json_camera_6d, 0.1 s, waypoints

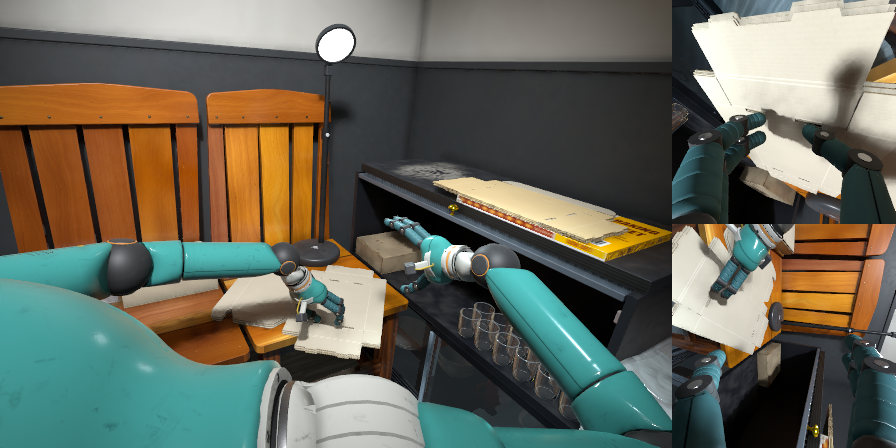R 135 66 790, -47 0 88, -18 -98 -10, 126, tips 0 -75 146, 12 74 147, -12 74 147. L -23 234 946, 38 68 63, -91 15 39, 39, tips 0 29 145, 12 -28 147, -12 -28 147. Base. Camera 626, 5 -93 -37
{"right": {"position": [0.135, 0.066, 0.790], "rotation": [-0.863, 0.208, -0.461, -0.183, -0.978, -0.098], "gripper": 0.126, "thumb": [0.000, -0.075, 0.146], "index": [0.012, 0.074, 0.147], "middle": [-0.012, 0.074, 0.147]}, "left": {"position": [-0.023, 0.234, 0.946], "rotation": [-0.169, 0.717, -0.676, -0.908, 0.153, 0.390], "gripper": 0.039, "thumb": [0.000, 0.029, 0.145], "index": [0.012, -0.028, 0.147], "middle": [-0.012, -0.028, 0.147]}, "base": [0.000, 0.000, 0.000]}

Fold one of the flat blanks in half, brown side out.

{"right": {"position": [0.136, 0.067, 0.789], "rotation": [-0.862, 0.210, -0.461, -0.182, -0.978, -0.107], "gripper": 0.126, "thumb": [0.000, -0.075, 0.146], "index": [0.012, 0.074, 0.147], "middle": [-0.012, 0.074, 0.147]}, "left": {"position": [-0.021, 0.239, 0.939], "rotation": [-0.170, 0.724, -0.668, -0.902, 0.159, 0.402], "gripper": 0.039, "thumb": [0.000, 0.029, 0.145], "index": [0.012, -0.028, 0.147], "middle": [-0.012, -0.028, 0.147]}, "base": [0.000, 0.000, 0.000]}
